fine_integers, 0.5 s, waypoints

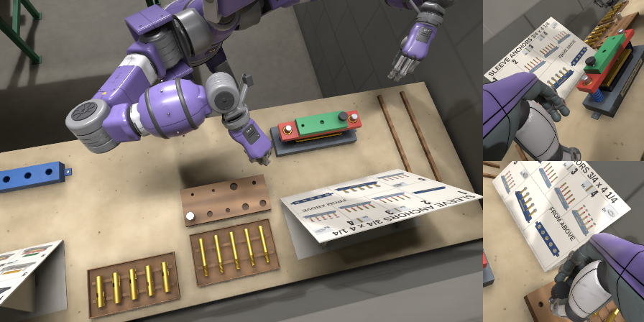R 475 -135 185, 0 -1 -100, 98 20 0, 21, tips 15 29 124, 24 65 125, 7 66 125, -10 43 55. L 490 391 173, 12 -17 -98, -56 80 -21, 46, tips 15 -16 124, 23 -78 125, 7 -77 126, -10 -40 66. Base. Camera 657 -340 920, -23 21 -95, 56 82 4
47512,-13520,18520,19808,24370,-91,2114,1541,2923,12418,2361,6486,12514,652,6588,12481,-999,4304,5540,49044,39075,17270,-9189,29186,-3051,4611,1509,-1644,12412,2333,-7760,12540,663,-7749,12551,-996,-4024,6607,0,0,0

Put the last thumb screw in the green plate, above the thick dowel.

47123,3944,19009,12917,28661,-53,655,1583,3820,12178,2291,6047,12406,639,6106,12307,-996,4287,5565,49054,39079,17188,-9187,29188,-3067,4622,1544,-1674,12409,2328,-7749,12540,660,-7680,12506,-994,-4024,6617,6,7,2
